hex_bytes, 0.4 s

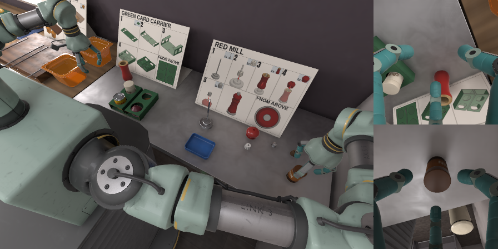R 400 584 250, 0 100 0, 15 0 -99, 67, tips 0 -43 146, 35 20 147, -35 21 146. L -459 527 734, 0 100 0, -86 0 50, 66, tips 0 41 146, 35 -21 146, -36 -21 147. Base. Camera 682, 0 81 59, 100 0 0

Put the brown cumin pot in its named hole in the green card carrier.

80080893C80080080096F8008268027DC7E77FB8247E97FC800800800800800800883800800800800800800800800800800800800
